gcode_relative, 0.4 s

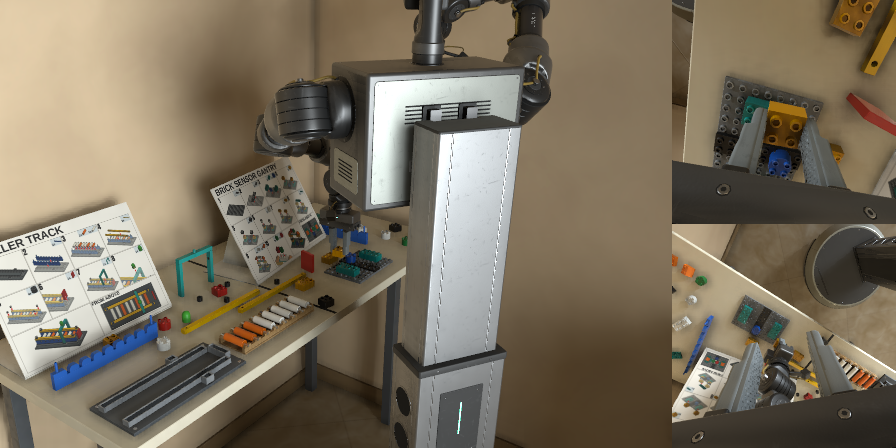R 370 -201 511, 0 0 -100, -98 22 0, 41. L 483 -6 91, -1 0 -100, 81 59 -1, 30. Base. Camera -1147 714 855, 86 -37 -36, -39 -92 2

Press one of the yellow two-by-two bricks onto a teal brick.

T1 G91 G1 X0.0 Y-0.3 Z-0.1
T2 G91 G1 X5.9 Y-21.6 Z-29.0 A0.0 B-0.2 C-1.7 S0.9
